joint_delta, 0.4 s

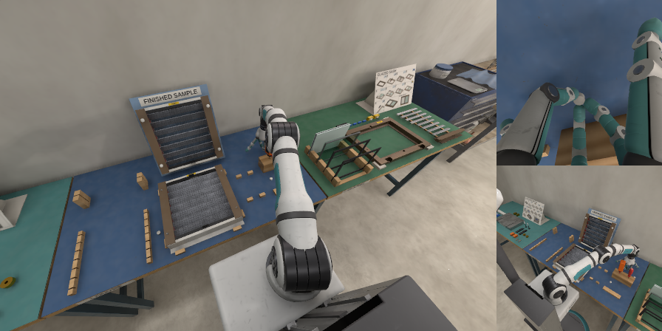R joints 22 71 47 0 62 143, 734 -265 42, 0 0 -100, -96 -26 0, 14, tips 0 -15 146, 105 -34 136, 9 12 146, -9 12 147, -105 -35 136. Torso joints 753. Base. Camera 15 154 846, 59 -26 -77, -40 -92 0

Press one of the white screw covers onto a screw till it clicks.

R488436564500499497497t500501499i504499496m499500499r501498499l496499496 B500500500
